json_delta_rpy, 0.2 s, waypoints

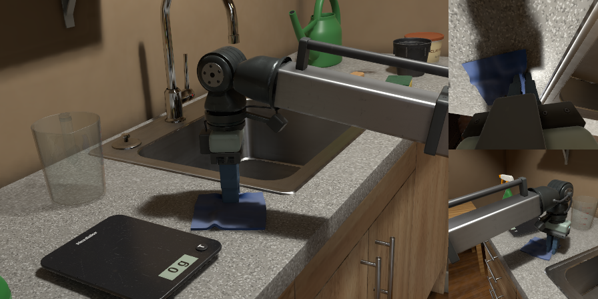R 719 -542 925, 0 1 -100, -31 -95 -1, 12. Camera 892 342 1353, -17 -92 -36, -98 21 -7

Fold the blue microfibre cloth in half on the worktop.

{"arm": {"position": {"x": 0.1, "y": -1.5, "z": -2.0}, "rotation": {"roll": -0.4, "pitch": 0.3, "yaw": 0.0}, "grip": 0.00}}
